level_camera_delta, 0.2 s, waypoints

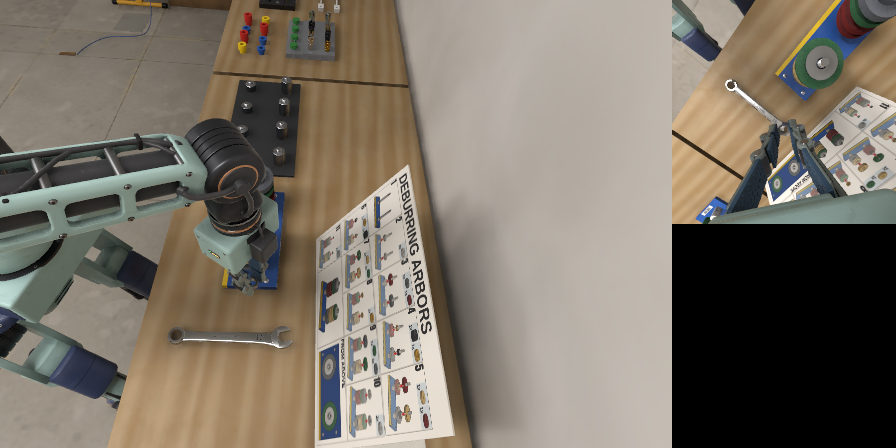R -89 587 277, 1 100 0, 54 0 84, 18. Base. Camera 758, 7 83 56, 100 -9 0

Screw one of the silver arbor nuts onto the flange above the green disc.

R493488529501462501491
